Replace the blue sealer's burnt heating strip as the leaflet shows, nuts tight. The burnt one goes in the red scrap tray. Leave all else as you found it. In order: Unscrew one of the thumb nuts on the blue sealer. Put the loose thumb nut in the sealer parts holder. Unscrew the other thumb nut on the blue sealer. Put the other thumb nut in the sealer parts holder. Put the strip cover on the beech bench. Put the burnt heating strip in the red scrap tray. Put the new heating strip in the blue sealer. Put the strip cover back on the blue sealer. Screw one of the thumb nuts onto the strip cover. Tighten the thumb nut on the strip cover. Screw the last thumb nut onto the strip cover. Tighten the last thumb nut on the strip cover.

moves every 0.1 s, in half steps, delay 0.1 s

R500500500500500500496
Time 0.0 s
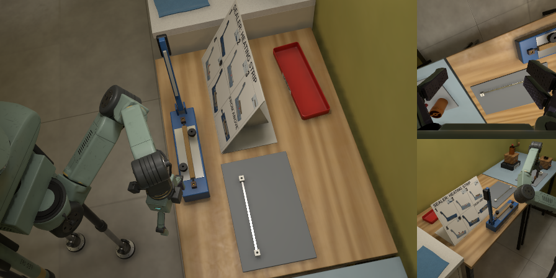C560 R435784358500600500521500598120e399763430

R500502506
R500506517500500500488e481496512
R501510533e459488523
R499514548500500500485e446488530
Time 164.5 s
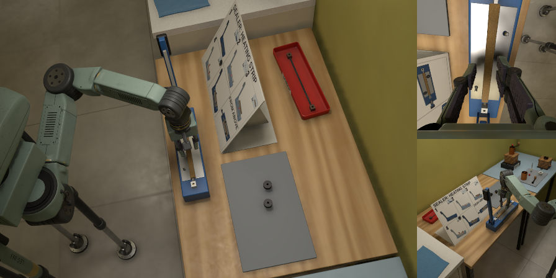C560 R441813422500600500404500472035e355760452

R537492481500462500500
R540494481500462500500
R541494479500462500503
R541496479500464500500
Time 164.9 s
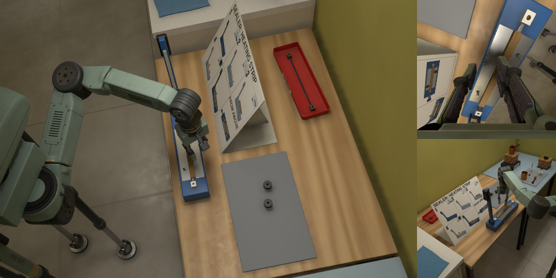C560 R449811417500600500416500446035e364756450

R541496479500464500500
R543496478500462500500
R543498475501462499500
R544498477501462499500
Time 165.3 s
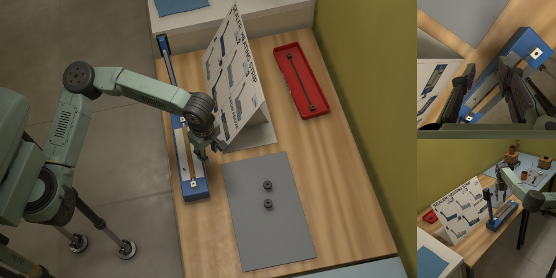C560 R458810413499600500434499425038e374753447

R543500478500462500500
R543500478500462500500
R546498478501462499500
R546498478501462499500
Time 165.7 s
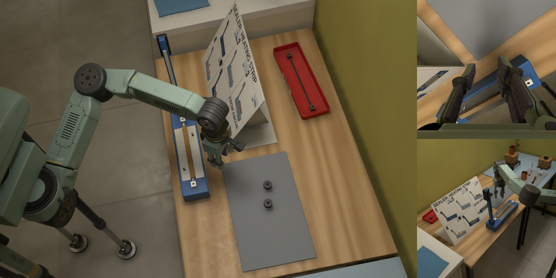C560 R468810408499600500458499409038e383751443

R546500478499464499500
R548506478499464499500
R553510477501462499500
R553512477501462499500
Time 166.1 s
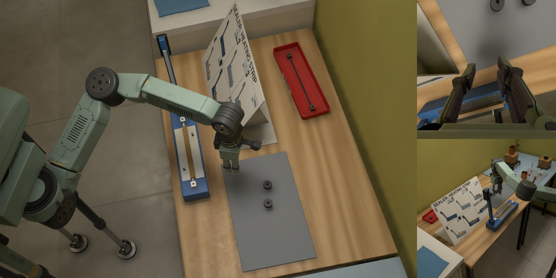C560 R478811403499600499484499401038e393750438

R551512478500464500500
R551516478500464500500
R551520478501464499500
R548522481501464499500
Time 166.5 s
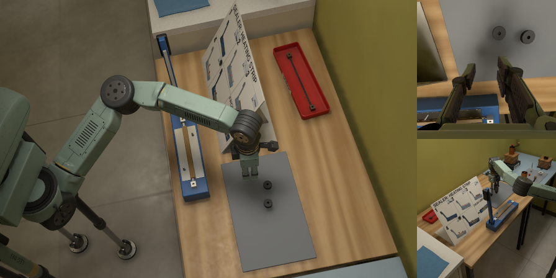C560 R489814399499600500511500401038e404751431

R548522481500464497500
R544528482500462497500
R536532485500464500500
R524538490500466500500
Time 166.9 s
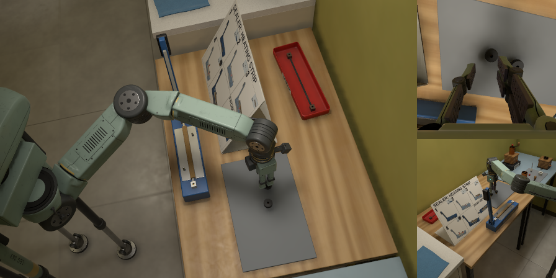C560 R499819395499600500538500407038e412754424

R513538496501472499500
R504536499501480499500
R500530497500488500500
R500520497
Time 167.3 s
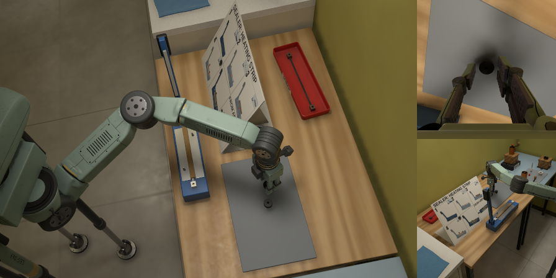C560 R501827394499600500554500416038e416758422

R500512497499498499500
R500504500
hold
hold
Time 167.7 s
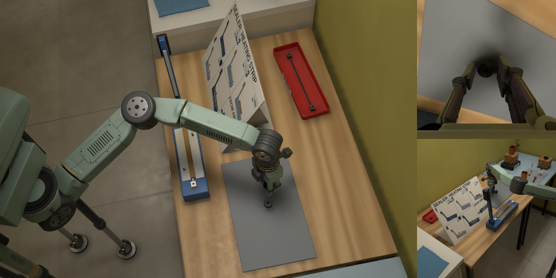C560 R501829393500600499556500417038e416759422

hold
R499500501500500500493
R499500501500500500463
hold
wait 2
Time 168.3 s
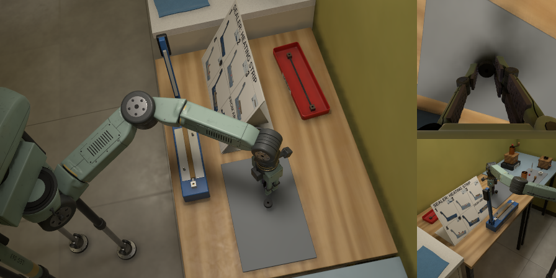C560 R501829394500600499556500417025e416759423

hold
hold
hold
hold
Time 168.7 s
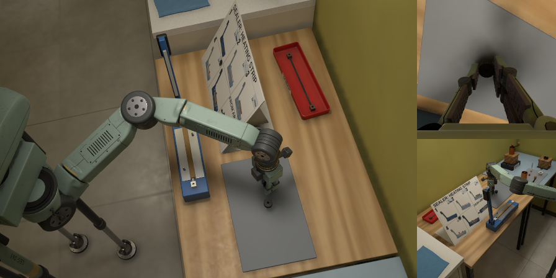C560 R501829393500600499555500417024e416759423

R500492500500498500500
R499484501500496500500
R500472503500492500500
R499464501500488500500
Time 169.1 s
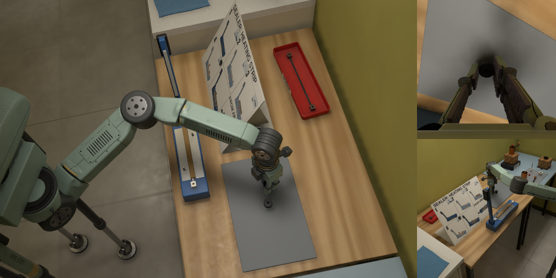C560 R501828394500600499557500418024e416758423

R490458504500478500500
R480454511501468501500
R469458517501464501500
R460464516500462500500e463474525
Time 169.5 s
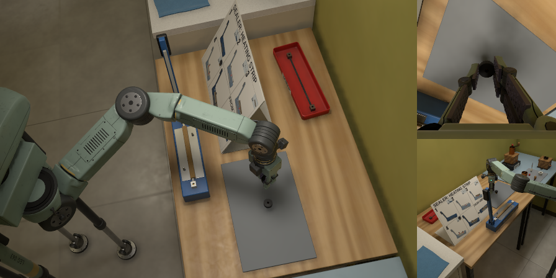C560 R499819395500600500569500427024e413753423

R453472518500462500500e460488533
R452476519499462501500e460500536
R452482522499462501500e458506538
R450484523500464503500e457502533
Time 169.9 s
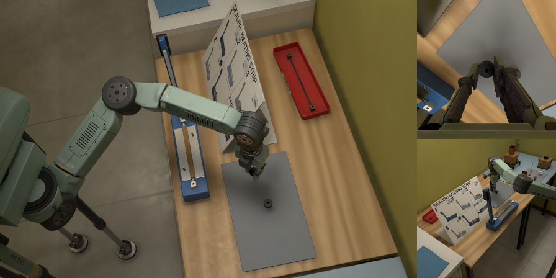C560 R490813399500600500586500450024e404750430

R449484525500464503500e456508535
R447484526499464501500e454506533
R449488528500462500500e450496529
R450490526501462501500
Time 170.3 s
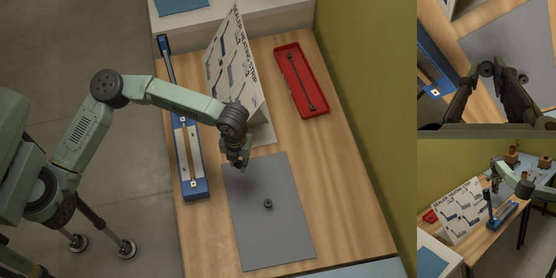C560 R479809404500600499597500475024e394751437

R452494525500462503500e456496521
R457496525499462501500e462514524
R459498529499462501500e459514523
R460498531500462500500e456500518
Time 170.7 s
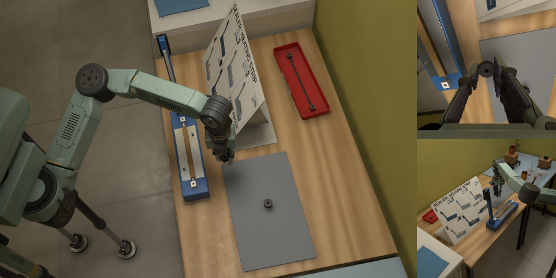C560 R469808409500600500600500503024e384750442

R460500533500462500500
R463500533501462501500
R461502538500462503500
R461502541499462501500
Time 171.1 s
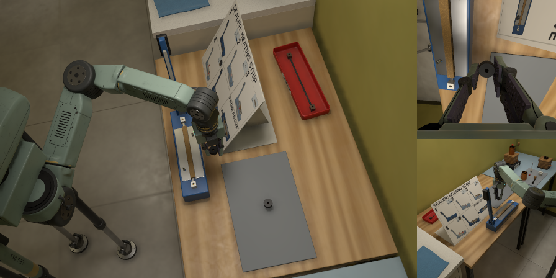C560 R460808416500600500595500530024e374749446

R461502541500462500500
R466500539500462500500
R467500541500462500500
R470500541501464501500
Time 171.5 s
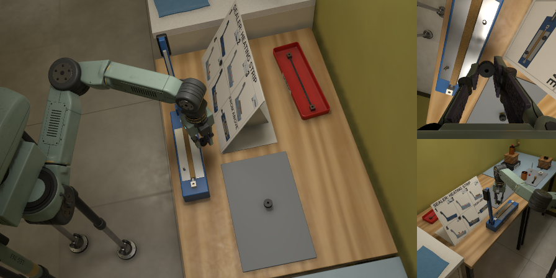C560 R452808425500600500583500556024e364747447

R470500541501462501500
R474500536500462500500
R477502534500464500500e472502502
R481506527500468500500e479520510
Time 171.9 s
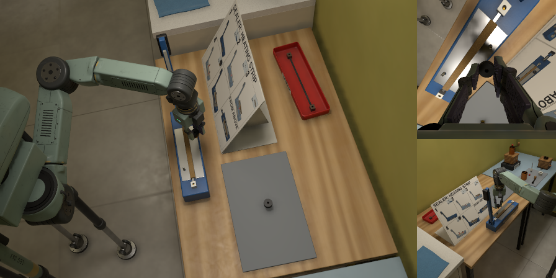C560 R446808433500600500564500577024e356745447

R487514521500474500500e486532514
R493518515500480500500e493526510
R496516510500486500500
R497510506500492500500
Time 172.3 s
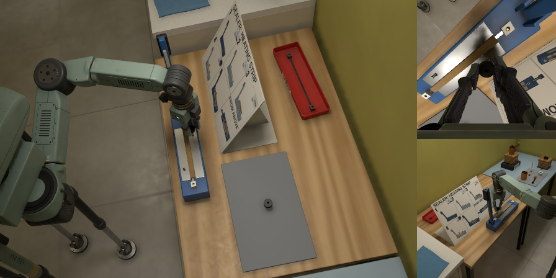C560 R443810438500600500548500588024e353750449

R499504501500496500500
hold
hold
hold
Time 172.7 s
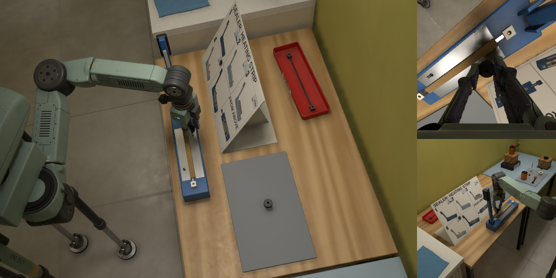C560 R442812439500600499544500590024e352751450

R500502500
hold
R500504500
R500506500
R500506500
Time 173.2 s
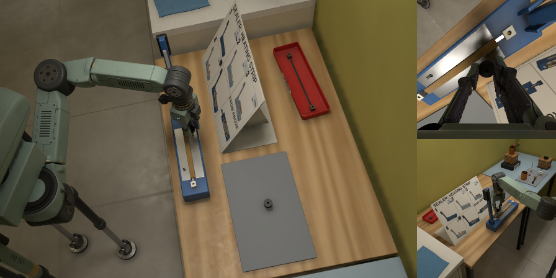C560 R442813439500600500544500590024e353751450

R500506500
R500506500
R500508500
R500508500
